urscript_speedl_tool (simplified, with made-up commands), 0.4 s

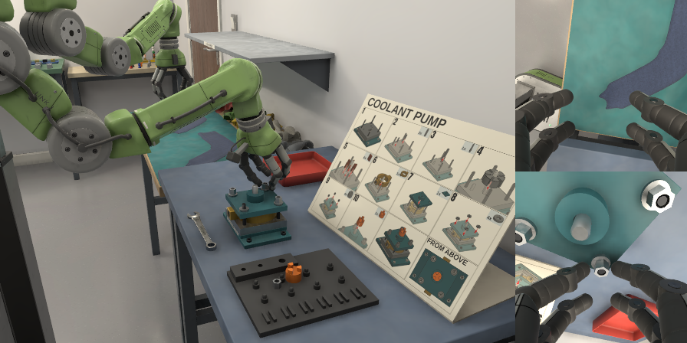R 21 389 911, 23 93 29, -79 0 61, 20, tips 18 -18 147, 18 18 147, -18 17 147, -18 -17 146. L -280 311 1434, 0 100 0, 86 0 51, 55, tips 19 35 146, 18 -36 146, -18 -35 147, -18 35 146. Base. Camera 481, 0 38 93, 100 1 0

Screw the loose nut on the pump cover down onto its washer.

right: speedl(in_tool([0.009, 0.023, -0.004, -0.68, 0.00, -1.67]), a=5)
right: rq_move(215)
right: set_thumb([0.000, 0.000, 0.000])
right: set_index([0.000, 0.000, 0.000])
right: set_middle([0.000, 0.000, 0.000])
right: set_ring([0.000, 0.000, 0.000])
left: speedl(in_tool([-0.001, 0.001, 0.000, 0.00, 0.00, 0.00]), a=5)
left: rq_move(144)
left: set_thumb([0.000, 0.000, 0.000])
left: set_index([0.000, 0.000, 0.000])
left: set_middle([0.000, 0.000, 0.000])
left: set_ring([0.000, 0.000, 0.000])
set_base([0.000, 0.000, 0.000])
